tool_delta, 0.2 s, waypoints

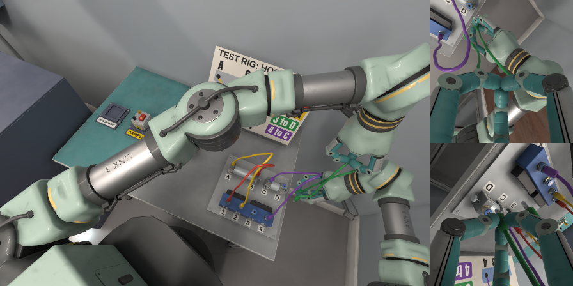R 353 635 163, -51 86 6, -85 -52 10, 8, tips 0 -11 145, 11 6 146, -11 6 146. L 358 400 178, 32 94 -12, 65 -12 75, 1, tips 0 8 134, 8 -3 135, -8 -5 134. Base. Camera 765, 8 88 47, 100 -9 0

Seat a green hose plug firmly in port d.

R500500500500500500492t500512494i480491488m519493490 L500500500500500500499t500491493i485507487m514508489 B500500500
